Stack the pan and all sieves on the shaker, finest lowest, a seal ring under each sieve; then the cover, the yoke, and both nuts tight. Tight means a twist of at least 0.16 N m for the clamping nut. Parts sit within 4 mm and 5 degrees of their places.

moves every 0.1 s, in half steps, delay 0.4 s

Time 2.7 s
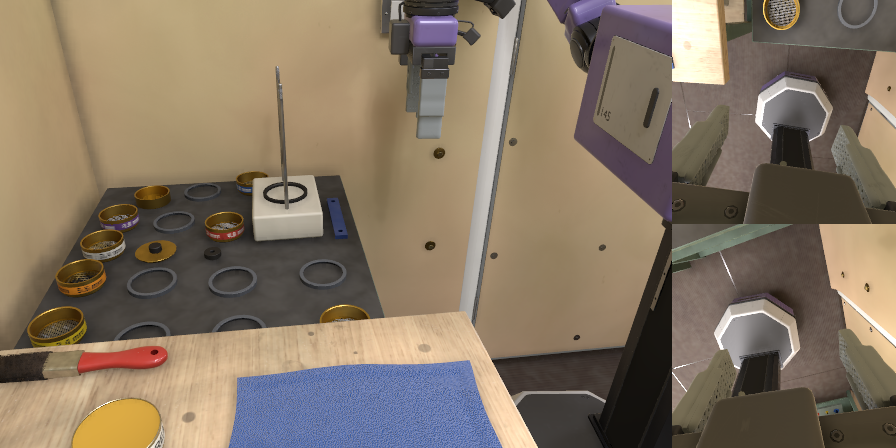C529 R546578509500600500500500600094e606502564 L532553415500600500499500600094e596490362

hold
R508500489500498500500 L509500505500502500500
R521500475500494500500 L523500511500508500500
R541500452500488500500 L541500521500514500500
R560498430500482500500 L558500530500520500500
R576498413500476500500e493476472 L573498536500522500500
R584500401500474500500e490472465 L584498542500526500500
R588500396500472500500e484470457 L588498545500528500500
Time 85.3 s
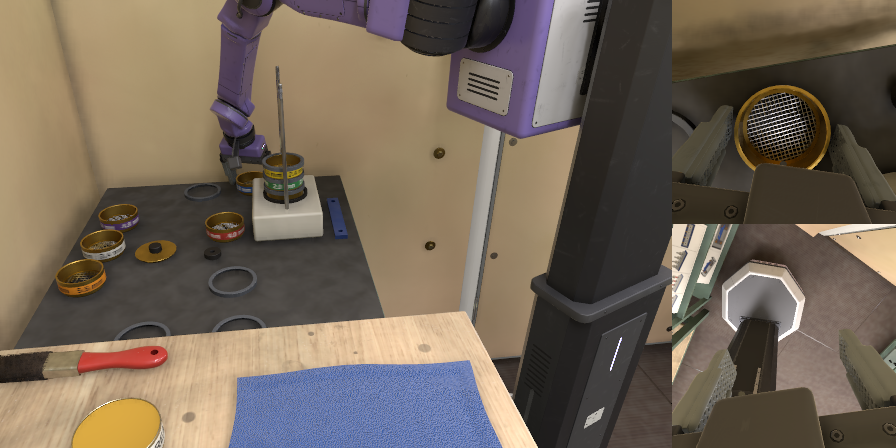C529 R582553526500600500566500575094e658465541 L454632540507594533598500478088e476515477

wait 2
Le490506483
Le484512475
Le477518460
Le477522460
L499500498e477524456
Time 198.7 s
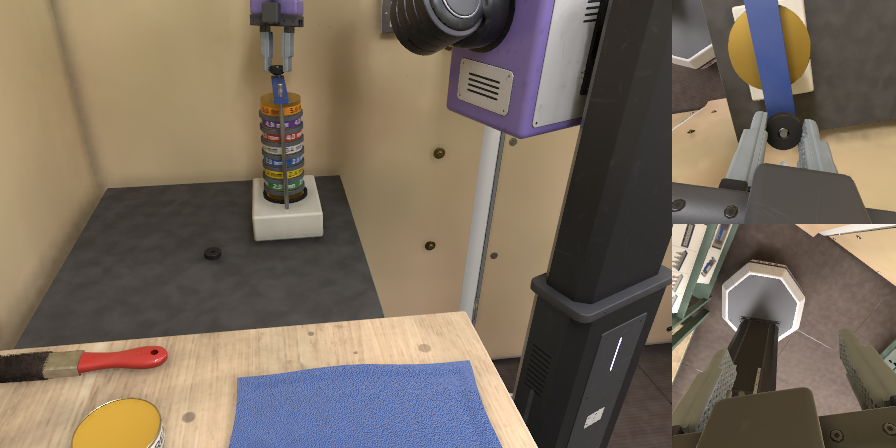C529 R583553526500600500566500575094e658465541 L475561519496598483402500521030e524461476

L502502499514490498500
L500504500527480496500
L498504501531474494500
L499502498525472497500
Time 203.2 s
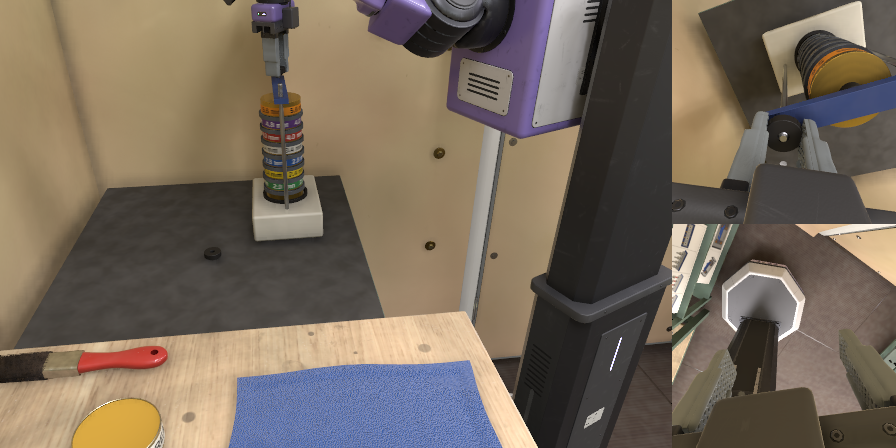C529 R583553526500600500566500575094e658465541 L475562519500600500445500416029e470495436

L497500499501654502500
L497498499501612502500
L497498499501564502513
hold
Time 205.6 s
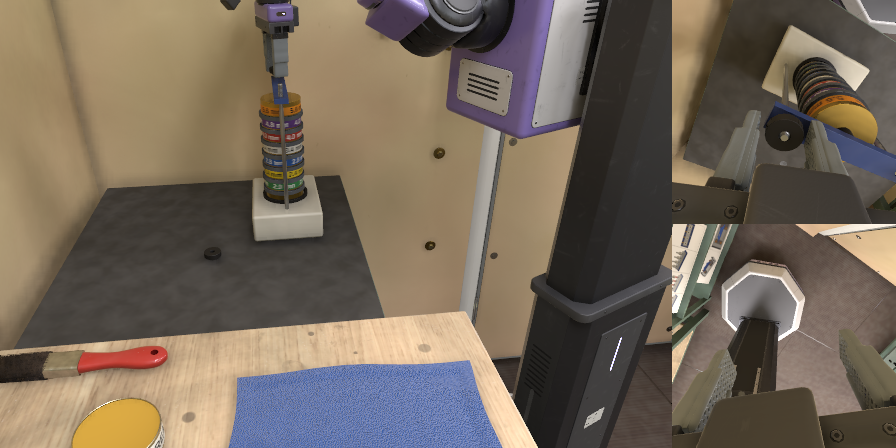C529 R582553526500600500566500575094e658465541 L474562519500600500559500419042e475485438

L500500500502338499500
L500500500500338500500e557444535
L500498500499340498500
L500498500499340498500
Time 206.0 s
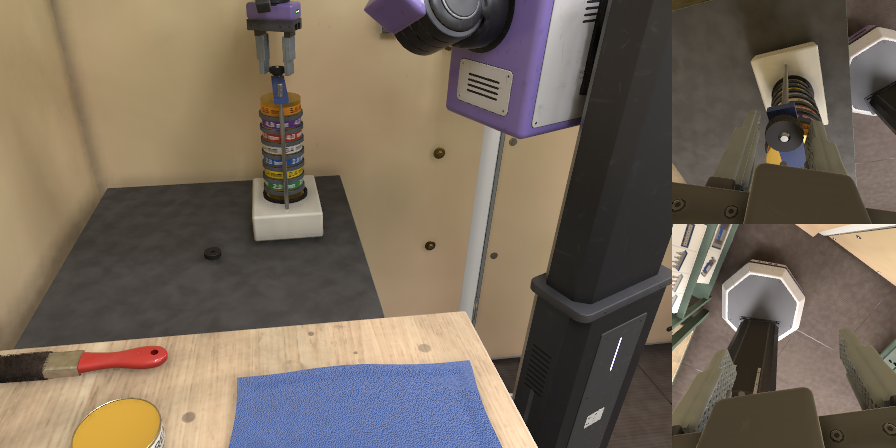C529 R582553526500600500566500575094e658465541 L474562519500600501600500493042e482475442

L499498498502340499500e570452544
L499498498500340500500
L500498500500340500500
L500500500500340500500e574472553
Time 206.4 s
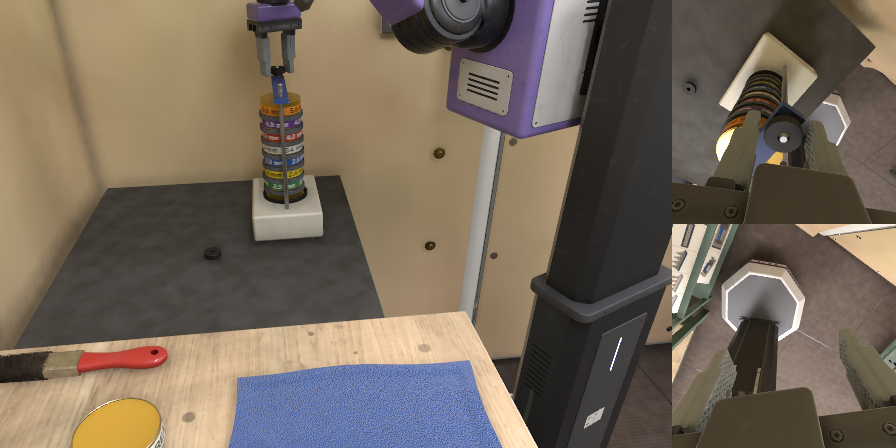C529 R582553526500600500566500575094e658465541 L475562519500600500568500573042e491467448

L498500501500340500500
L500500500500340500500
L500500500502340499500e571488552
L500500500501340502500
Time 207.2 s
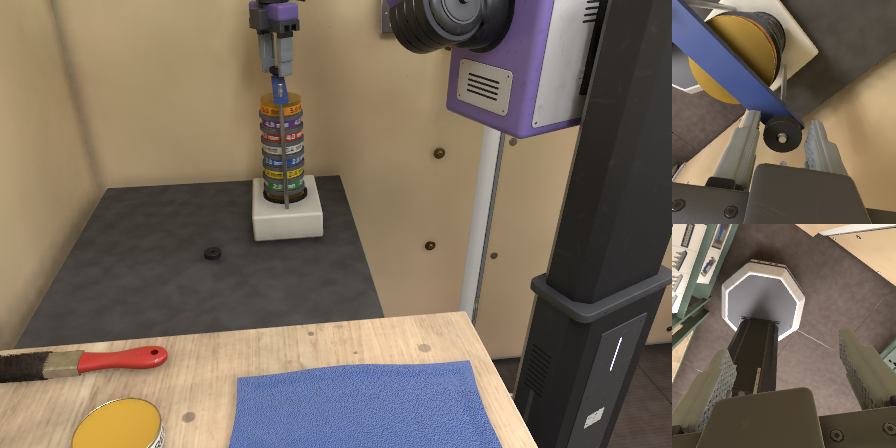C529 R582553526500600500566500575094e658465541 L474562519500600500415500553042e515458464

L497500499500494500500
hold
L500500500
hold
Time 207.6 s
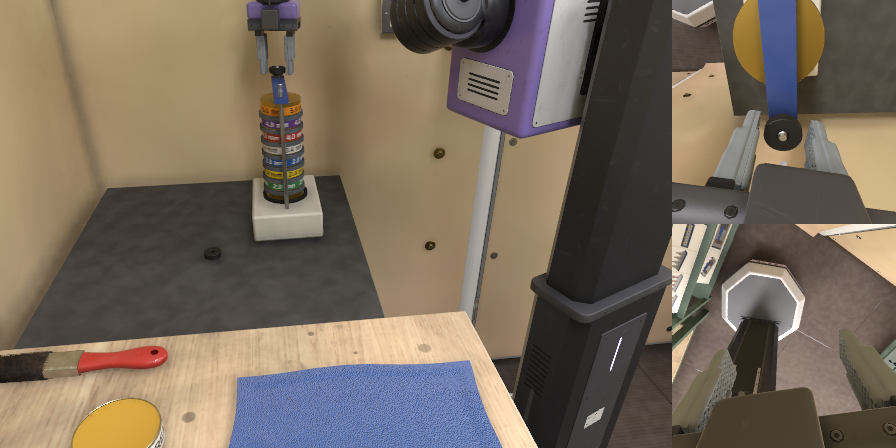C529 R583553526500600500566500575094e658465541 L474562519500600500400500507042e521458469

hold
L503500501
hold
hold
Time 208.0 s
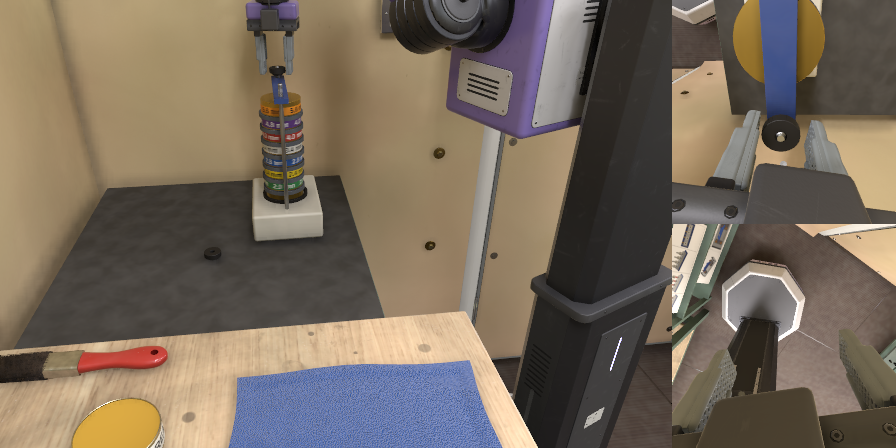C529 R582553526500600500566500575094e658465541 L474562519500600500400500506042e521458469

L503500501500500500478
hold
L500500500
hold
L500500500500508500500
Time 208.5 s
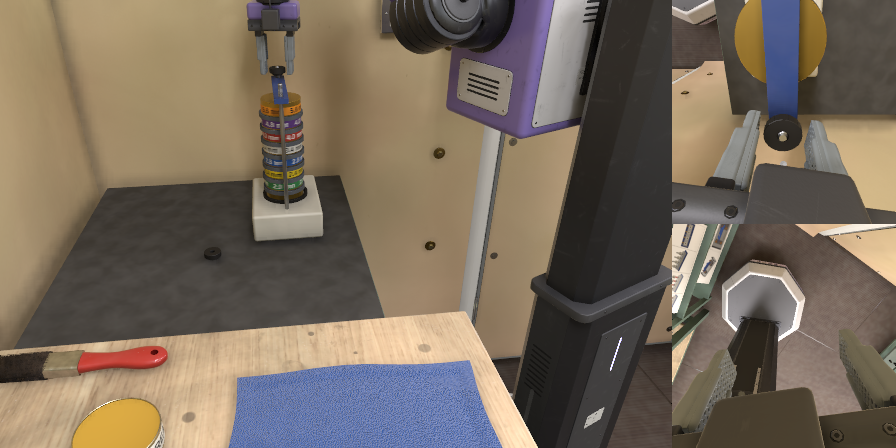C529 R582553526500600500566500575094e658465541 L475562519500600500400500507031e521458470

L500500500500550500500e475498479
L500500500500598500500
L500500500500636500500
L500500500500654500500e430504445
L500500500500660500500
L500500500500660500500
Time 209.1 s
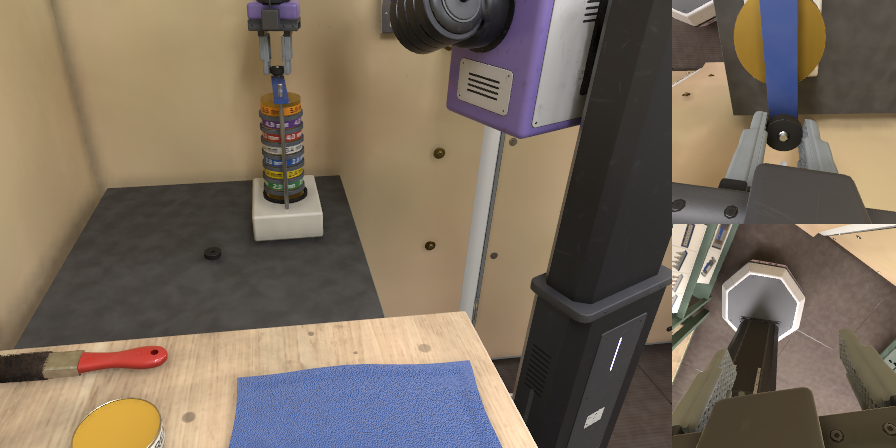C529 R582553526500600500566500575094e658465541 L475562519500600500402500518030e519458467

L500500500500662500500e420522443
L500500500500660500500
L500500500499662498500
L500500500499660498500e422544448
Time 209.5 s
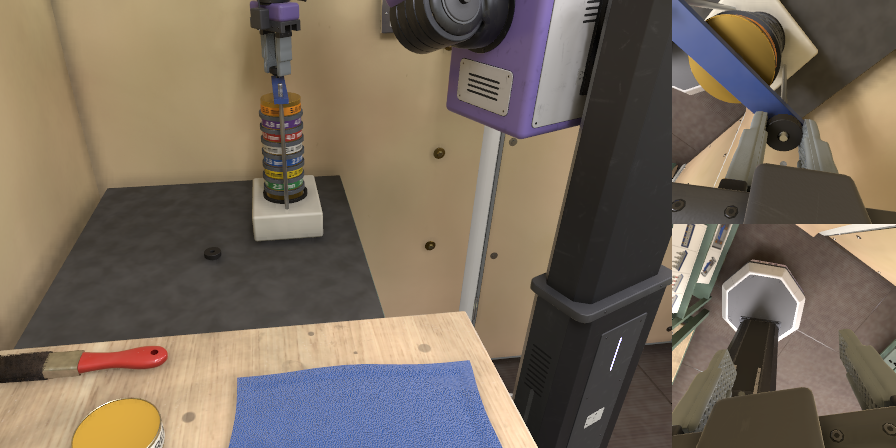C529 R582553526500600500566500575094e658465541 L475562519500600500447500585030e508459459

L500500500499660498500
L500500500500660500500e425556454
L500500500500662500500
L501500502500662500500e434562463
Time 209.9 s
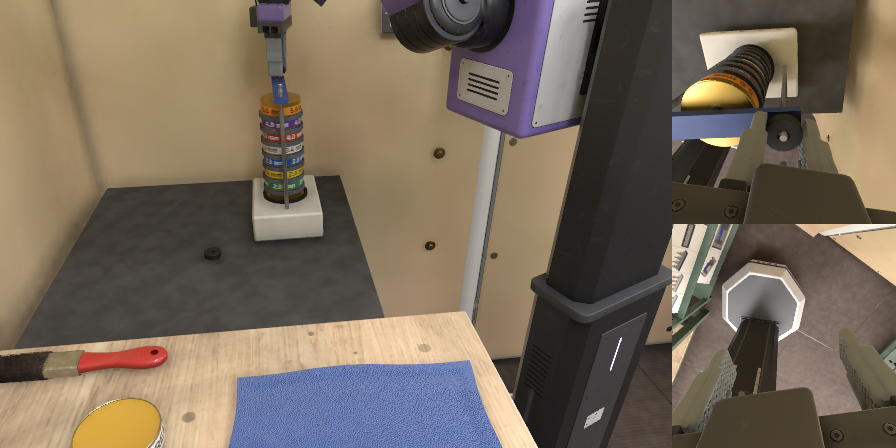C529 R582553526500600500566500575094e658465541 L475562519499600500532500595030e496463451

L501500502500662500500
L501500502500660500500
L501500502500660500500e453564476
L501500502500660500500
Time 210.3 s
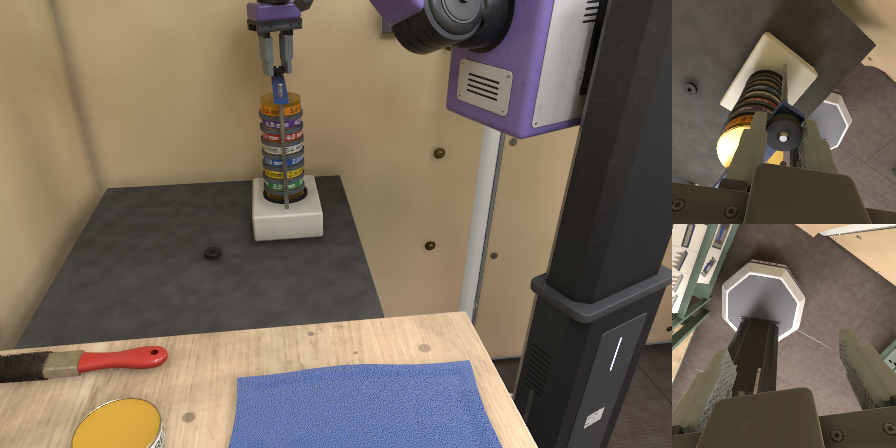C529 R582553526500600500566500575094e658465541 L475562519500600500593500536030e485472444

L501500502500662500500
L501500502500662500500e466556485
L501500502500662500500
L501500502500660500500
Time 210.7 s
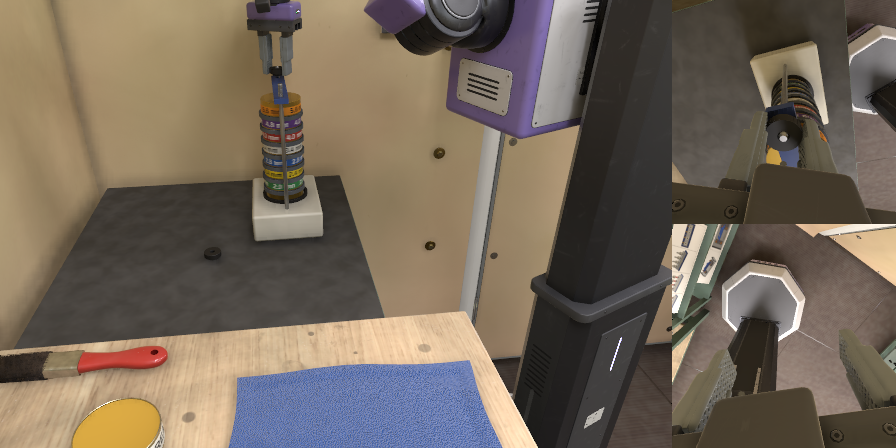C529 R582553526500600500566500575094e658465541 L475562519500600500587500450030e477482439

L500500500500660500500
L500500500500660500500e481544493
L500500500500662500500
L500500500500662500500
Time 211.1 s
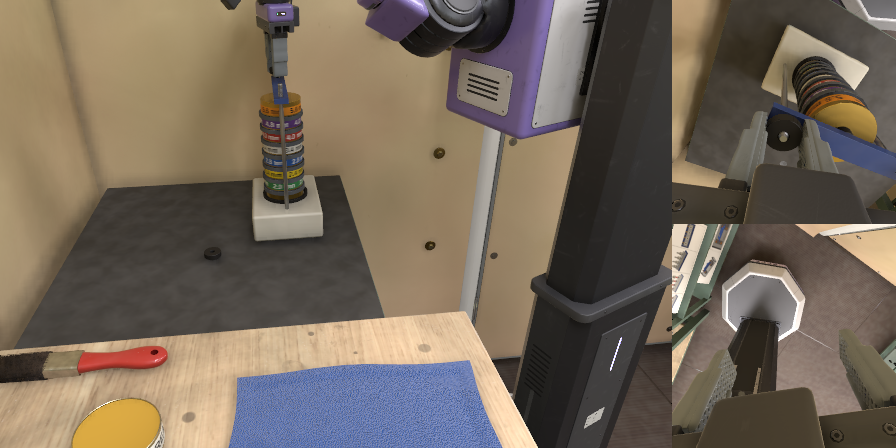C529 R582553526500600500566500575094e658465541 L475562519500600500516500401030e472490437

L500500500500662500500
L500500500498662501500e489532496
L500500500498662501500
L500500500498654501500
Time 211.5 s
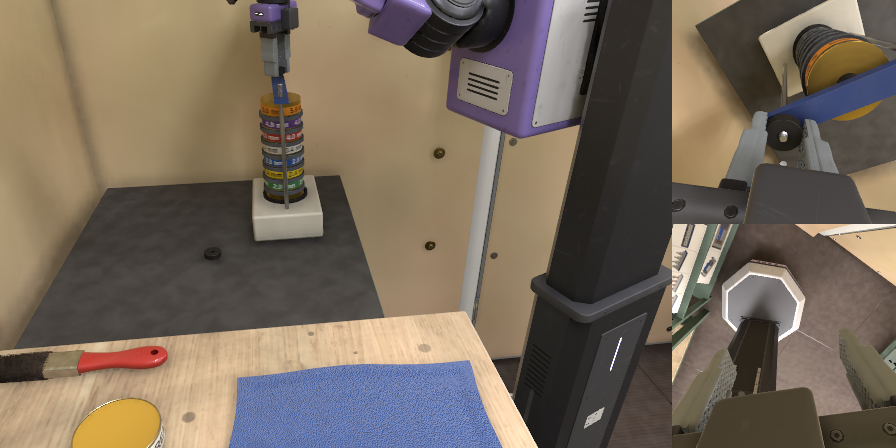C529 R582553526500600500566500575094e658465541 L475562519500600500435500424030e469497436

L500500500500612500500
L500500500500564500511
hold
hold
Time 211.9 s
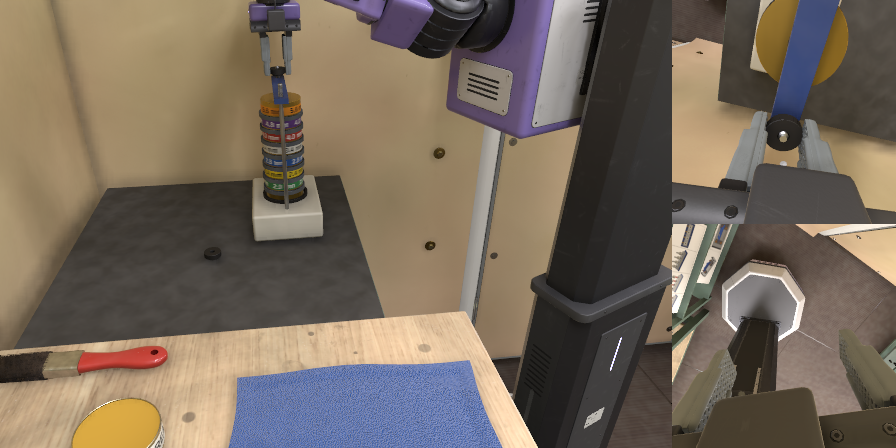C529 R582553526500600500566500575094e658465541 L475562519500600500400500503030e468501436

hold
L500500500500492500500
L500500500500452500500
L500500500500404500500
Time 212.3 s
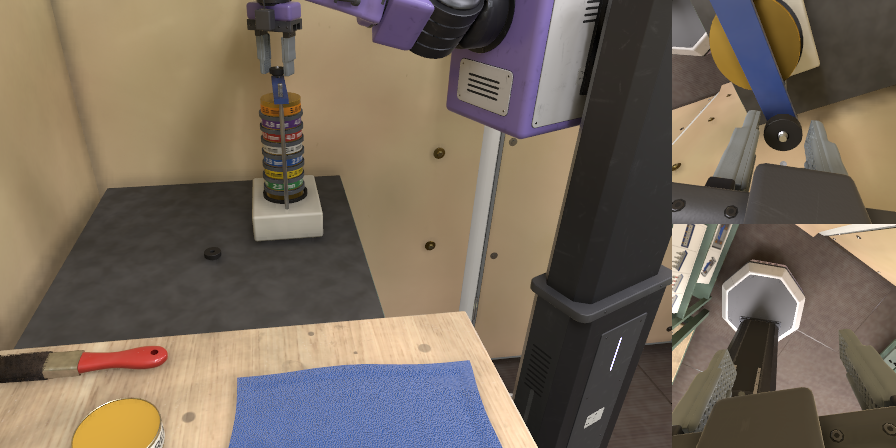C529 R582553526500600500566500575094e658465541 L475562519500600500408500540041e467502436

L500500500500366500500e505482502
L500500500500348500500
L500500500501342502500
L502500499500340500500
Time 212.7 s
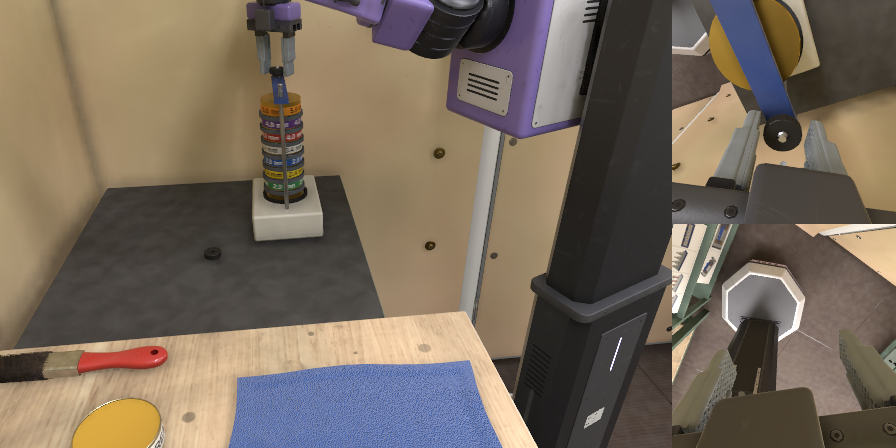C529 R582553526500600500566500575094e658465541 L475562519500600500405500530041e468501436

L502500499500340500500e512468503
L502498499500342500500
L500498500500342500500
L500498500500342500500e517460508
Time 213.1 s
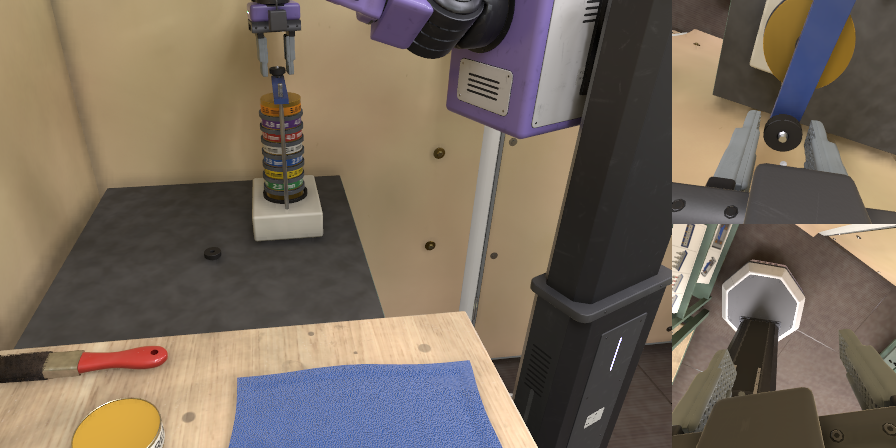C529 R582553526500600500566500575094e658465541 L474563519500600500413500451041e469497436

L500500500500340500500
L500500500500340500500
L500500500500340500500e527450514
L500498500500340500500
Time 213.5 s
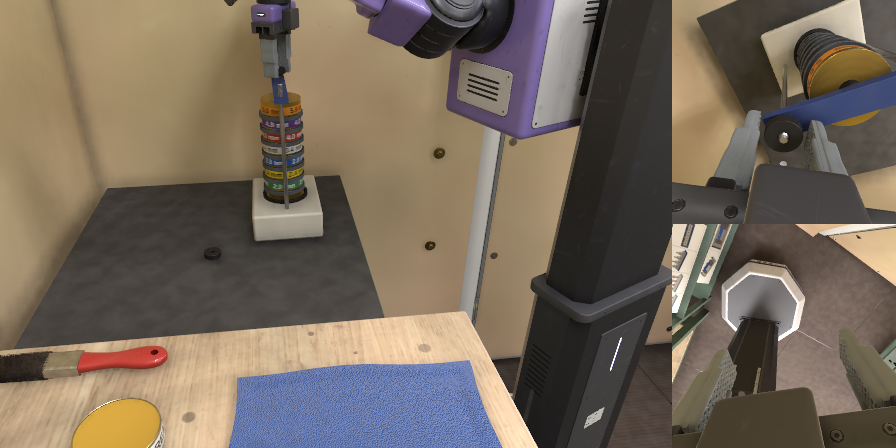C529 R582553526500600500566500575094e658465541 L475563519500600500481500402041e472491437

L500498500500340500500e535448517
L500498500500340500500
L500500500500342500500
L500500500500342500500e551440529
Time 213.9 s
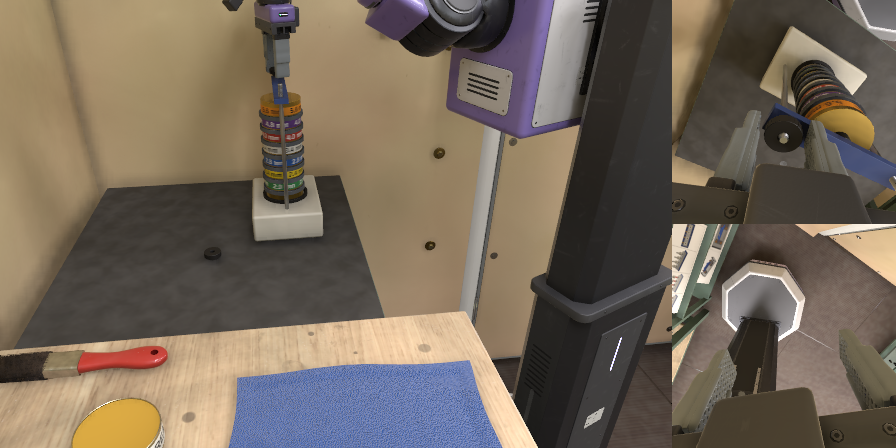C529 R582553526500600500566500575094e658465541 L475563519500600500563500423041e475484439

L500500500500342500500
L500498500500340500500e558446534
L500498500500340500500
L500498500500340500500
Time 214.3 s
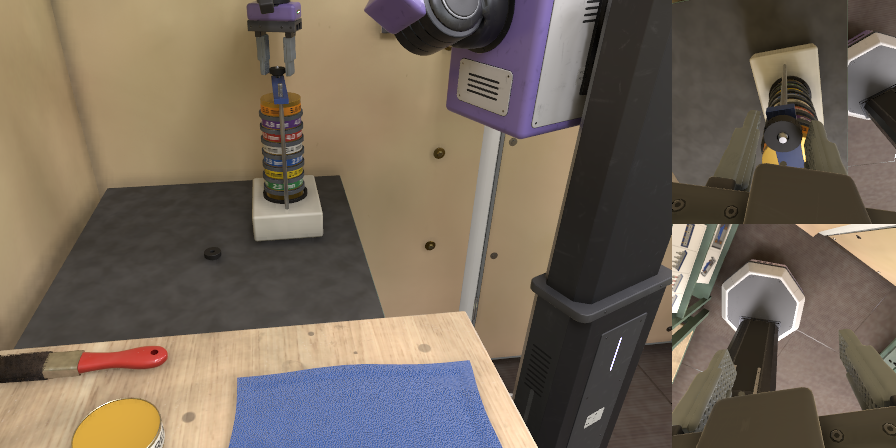C529 R582553526500600500566500575094e658465541 L475563519500600500600500499041e483474443

L500500500500342500500e571456546
L500498500501342502500
L500498500501342502500
L500500500501342502500e572472550
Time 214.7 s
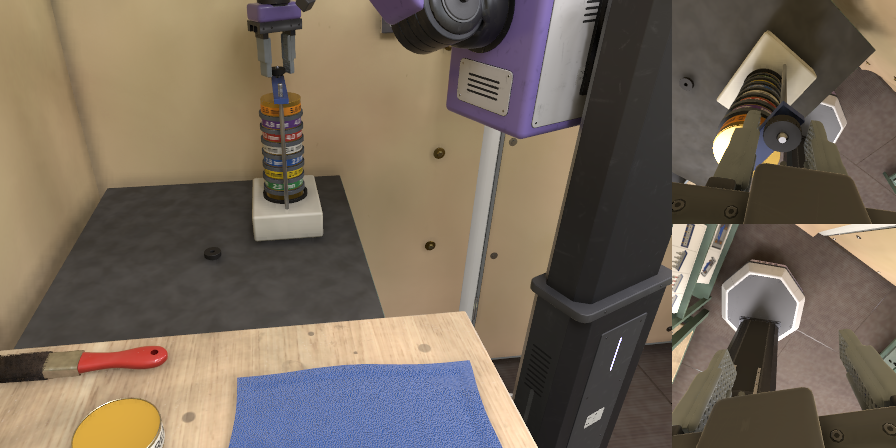C529 R582553526500600500566500575094e658465541 L475563519500600500565500576041e493466449

L500500500502342499500
L500500500502342499500
L497500499502340499500
L498500501500348500500
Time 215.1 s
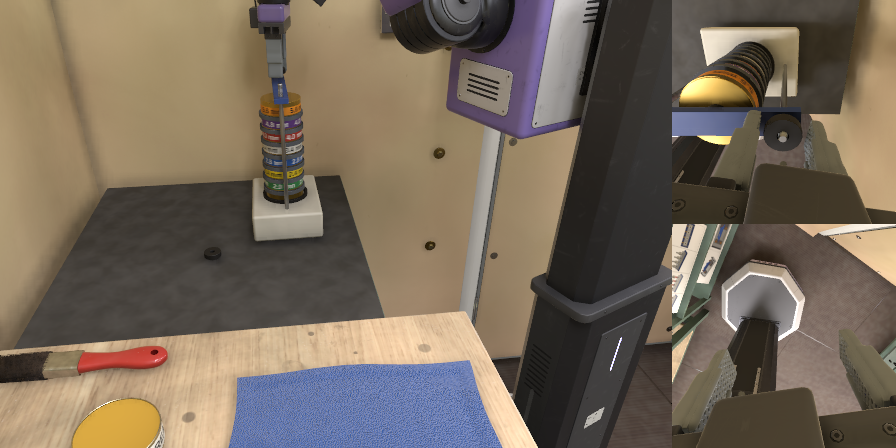C529 R582553526500600500566500575094e658465541 L475562519500600500484500599041e505460457

L500498500500390500500e548500535
L501498502500438500500
hold
hold
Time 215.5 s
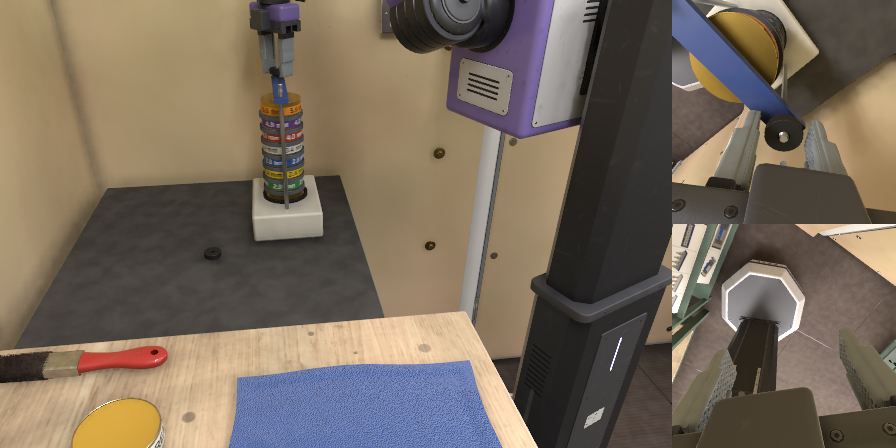C529 R582553526500600500566500575094e658465541 L475563519500600500414500551041e516458466

hold
hold
L499500498
hold
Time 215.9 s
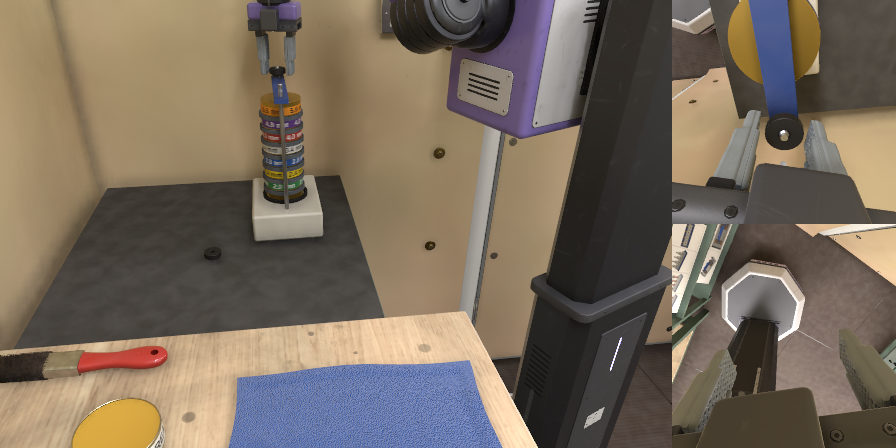C529 R583553526500600500566500575094e658465541 L475562520500600500401500515041e519458468

hold
L499500498500500500478
hold
hold
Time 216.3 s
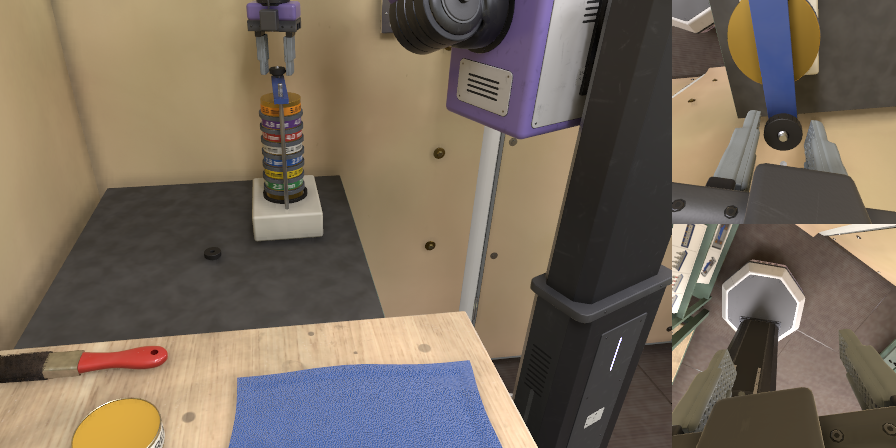C529 R582553526500600500566500575094e658465541 L475562520500600500401500515041e519458468

hold
L498500501500508500500
L497500499500548500500
L497500499498596501500
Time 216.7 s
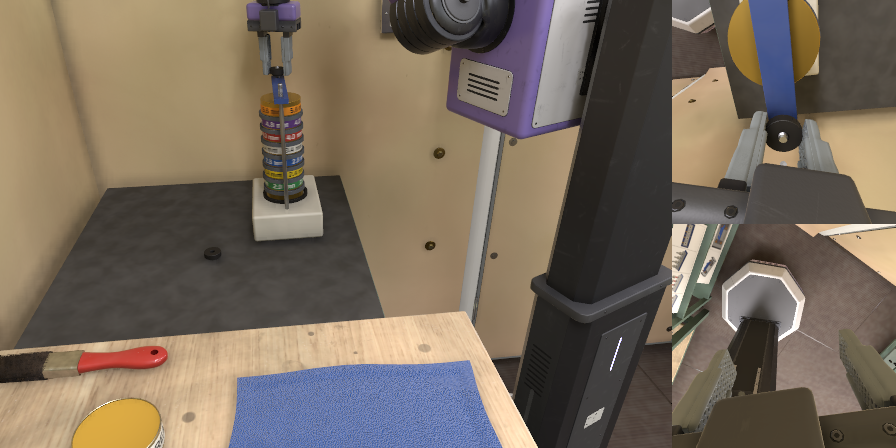C529 R583553526500600500566500575094e658465541 L475562519500600500401500516031e519458468

L497500499500634500500e441502455
L497500499500652500500
L499500498500656500500e424512443
L499500498500658500500
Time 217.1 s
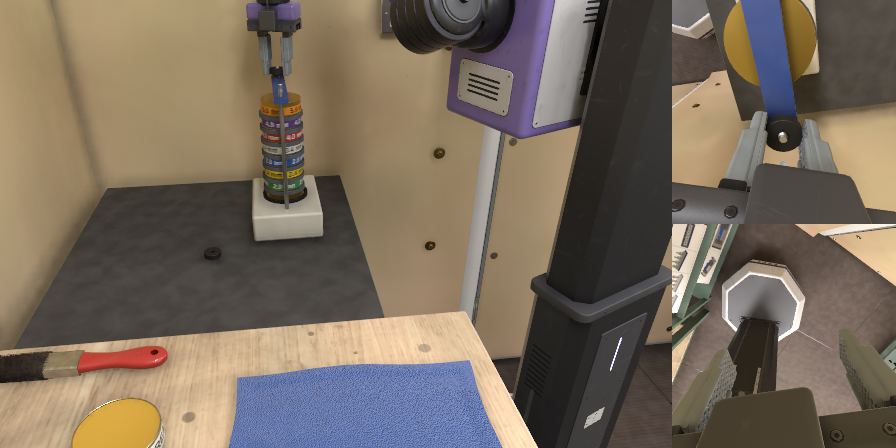C529 R583553526500600500566500575094e658465541 L475562519500600500406500534031e517458466

L499500498500658500500
L499500498499660498500e422534446
L499500498499660498500
L499500498499660498500e421548449
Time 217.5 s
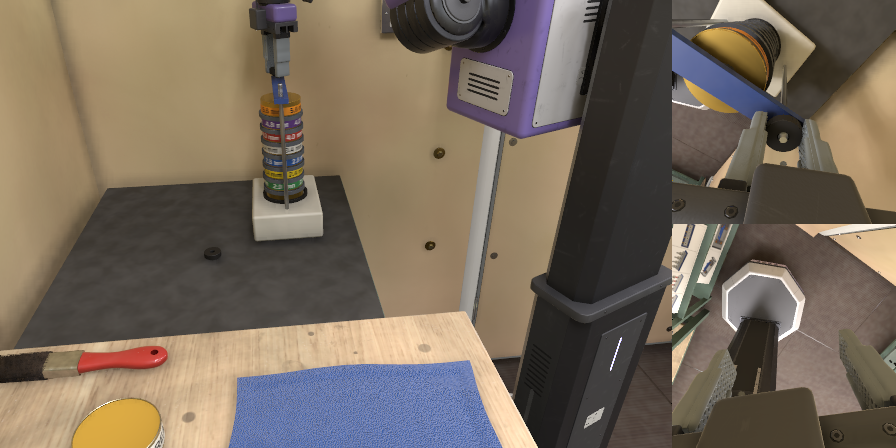C529 R582553526500600500566500575094e658465541 L475563519499600500463500593031e506459458

L499500498499658498500
L499500498500658500500e428556456
L499500498500658500500
L499500498500658500500e439562465
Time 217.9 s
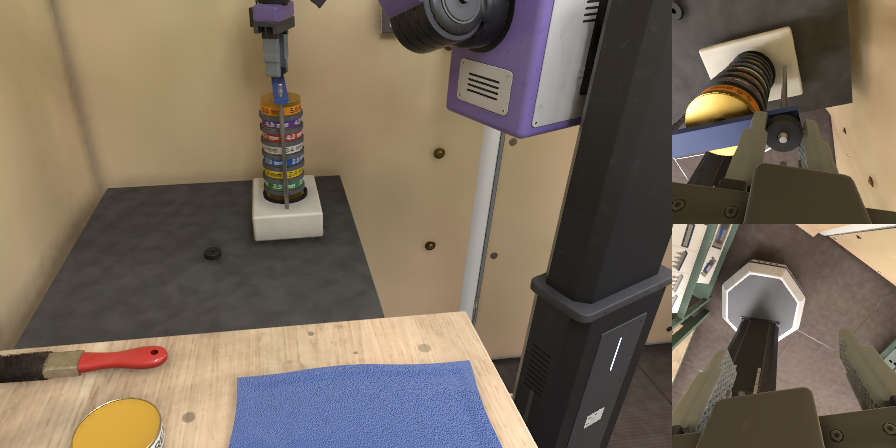C529 R582553526500600500566500575094e658465541 L475563519500600500548500588031e494465450

L499500498500658500500
L499500498498658501500e450564473
L499500498498660501500
L497502499498660501500
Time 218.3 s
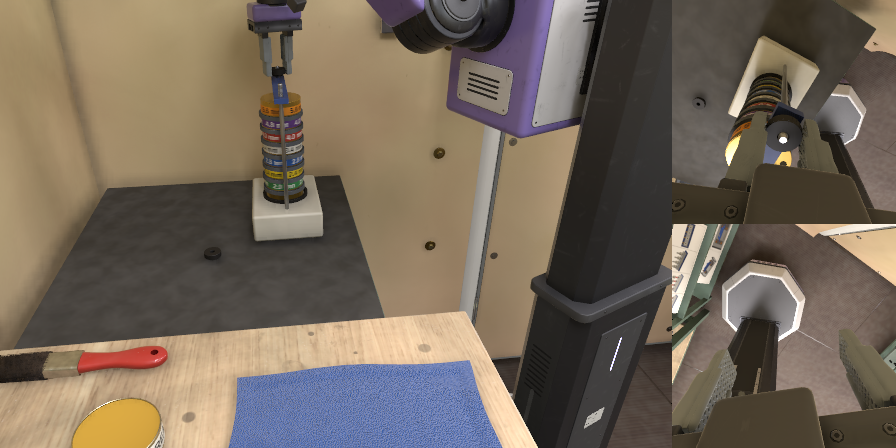C529 R582553526500600500566500575094e658465541 L475563519500600500598500520031e483473443

L497502499500660500500
L497502499500658500500e470556488
L497502499499658498500
L497502499500658500500
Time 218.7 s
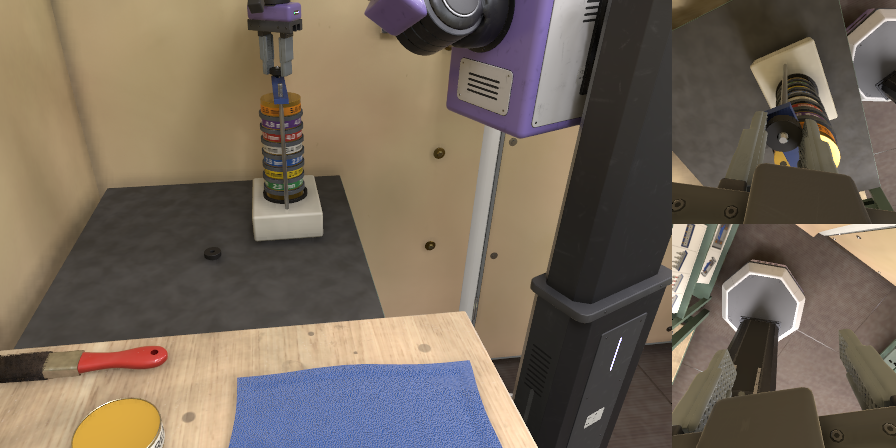C529 R582553526500600500566500575094e658465541 L475563519500600500578500438031e476483439

L497502499500660500500
L497502499500660500500e482542495
L497502499498660501500
L497502499498660501500
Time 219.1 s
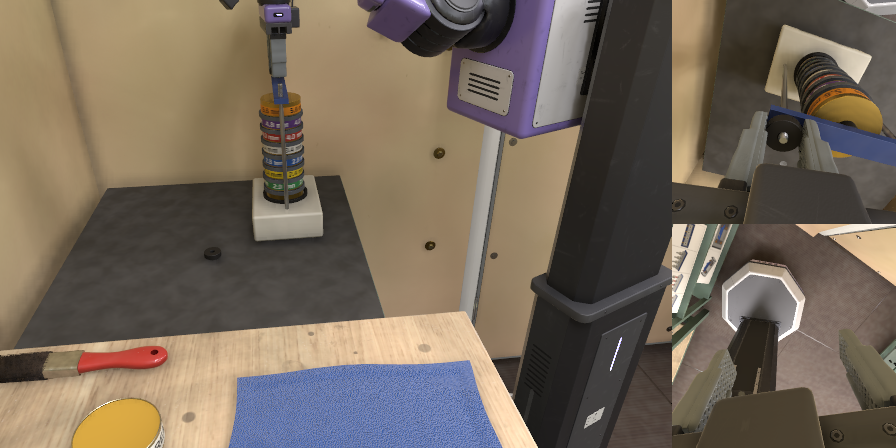C529 R583553526500600500566500575094e658465541 L475563519500600500503500400031e472491437

L497502499498660501500
L497502499498660501500
L497502499498658501500e490532498
L497502499500650500500
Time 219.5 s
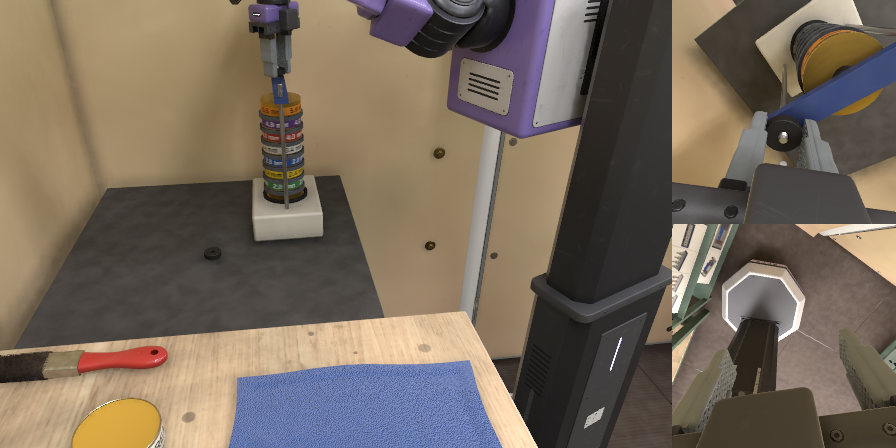C529 R583553526500600500566500575094e658465541 L475563519500600500425500433031e469497436

L497502499500610500500
L497502499500564500511
hold
hold
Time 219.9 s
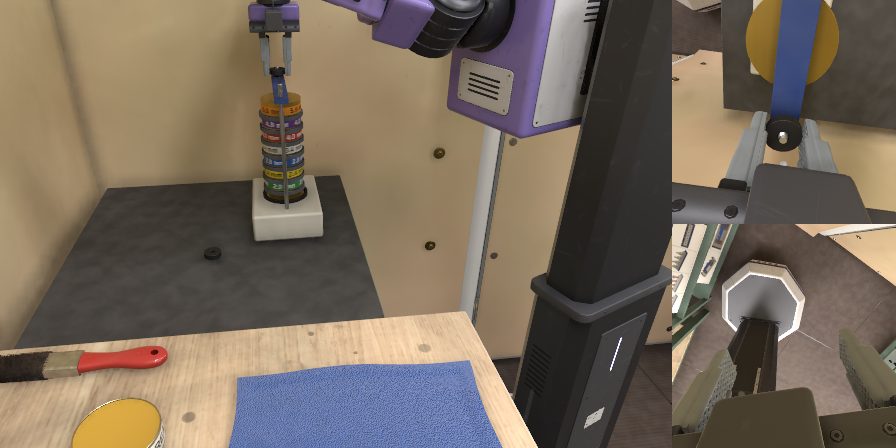C529 R583553526500600500566500575094e658465541 L475563519500600500401500513031e468502436

hold
L505498502500492500500
L503498501500452500500
L503498501500406500500
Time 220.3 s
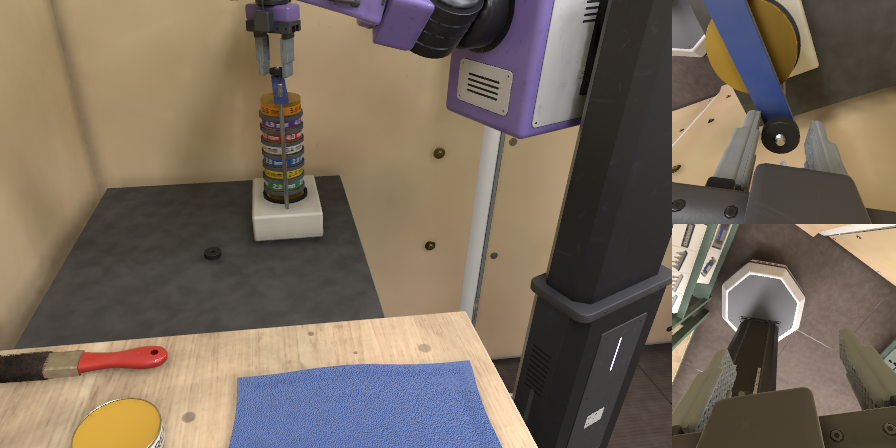C529 R582553526500600500566500575094e658465541 L474563519500600500408500540042e467503435

L500500500500368500500
L500500500500350500500
L500500500500344500500e508476503
L500500500500342500500
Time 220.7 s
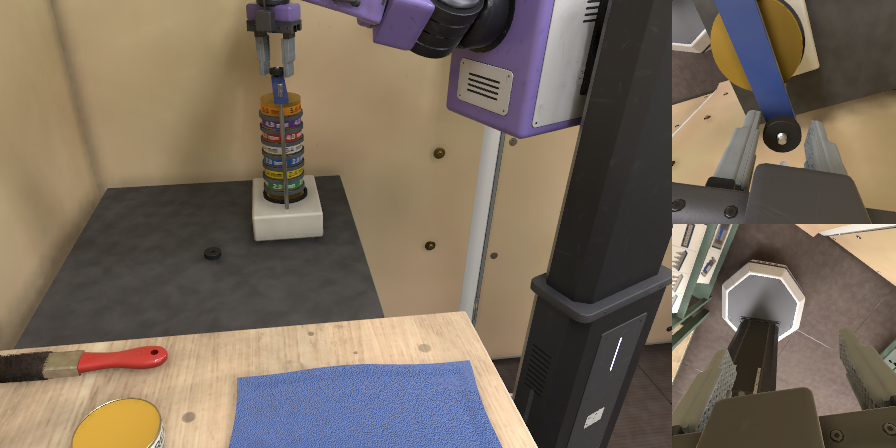C529 R582553526500600500566500575094e658465541 L474563519500600500402500522042e468502436

L500500500500342500500
L500500500500344500500
L500498500501344502500e513466505
L502498499501344502500
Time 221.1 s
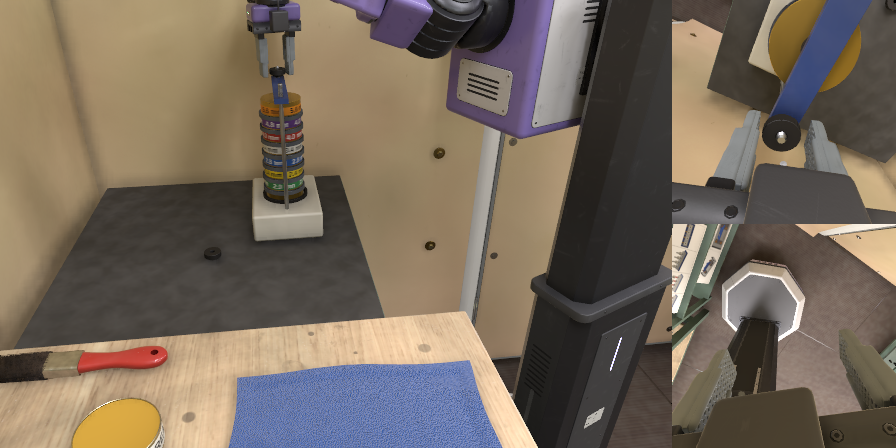C529 R582553526500600500566500575094e658465541 L474563519500600500418500443042e469498436

L502498499500342500500
L500500500500342500500
L500500500500342500500e526450512
L500500500500342500500
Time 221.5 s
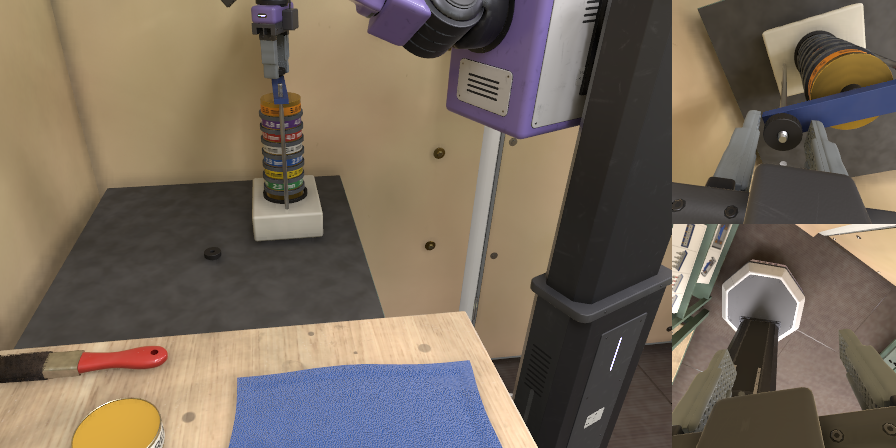C529 R582553526500600500566500575094e658465541 L474563519500600500489500401042e471493437

L500500500500344500500
L500500500500344500500e538444520
L500498500500344500500
L500498500500342500500e547444524
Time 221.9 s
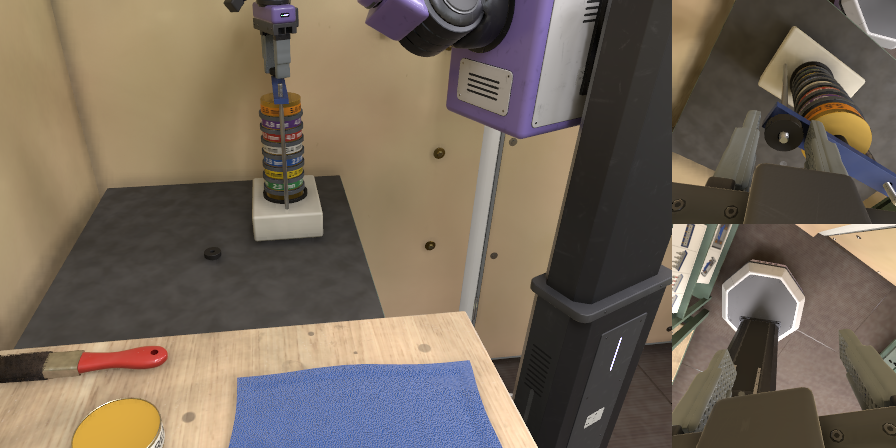C529 R582553526500600500566500575094e658465541 L474563519500600500569500427042e475485439

L500498500500342500500
L499500498500342500500e556444533
L500498500500344500500
L500498500501344502500e565450540
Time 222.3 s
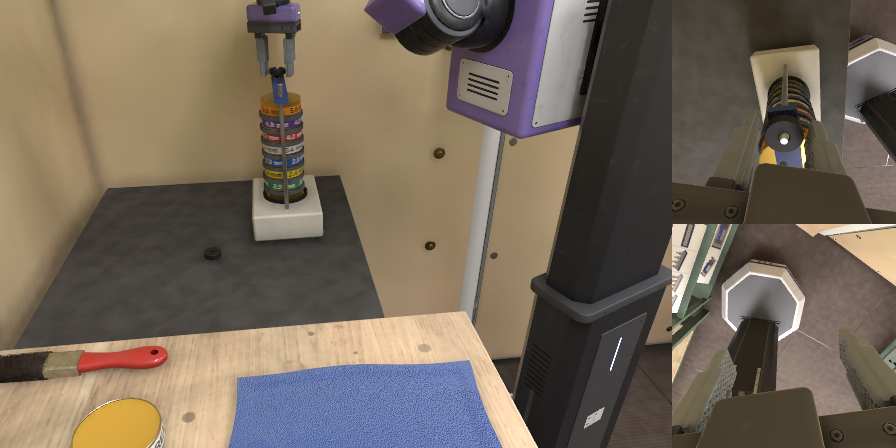C529 R582553526500600500566500575094e658465541 L475563519500600500600500505042e481476442

L500498500501344502500
L500500500501342502500
L500500500500342500500e571464548
L500500500500344500500
